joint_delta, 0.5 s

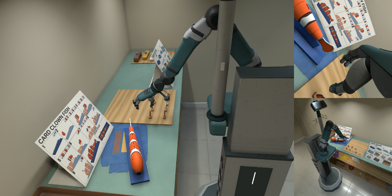R joints -84 28 121 -14 -29, 125 545 966, 31 17 -93, -28 96 8, 63, tips 15 8 125, 24 85 126, 7 85 125. Torso joints 673. Base. Camera -859 292 1637, 83 20 -52, 17 -98 -9

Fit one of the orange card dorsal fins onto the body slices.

R639457603434449500t500500500i500500500 B500500500
